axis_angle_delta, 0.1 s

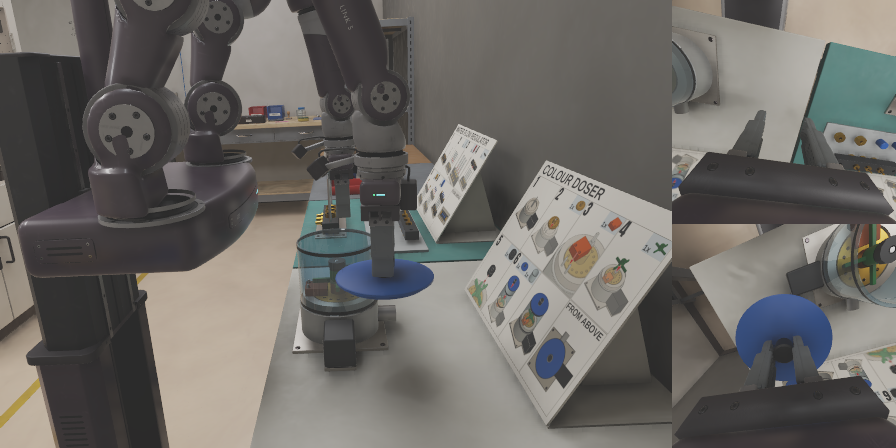R 357 -160 190, 0 -1 -100, 14 99 -1, 27. L 305 251 162, 1 0 -100, 0 100 0, 50. Base. Camera 305 -812 443, -2 96 -29, 100 0 -5

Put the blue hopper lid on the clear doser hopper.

right position: -1.2 3.9 3.3; rotation: 0.12 0.19 -0.98 2.6; gripper: 1.5
left position: 0.0 0.0 0.0; rotation: -0.29 -0.94 -0.15 0.1
base: 0.0 0.0 0.0
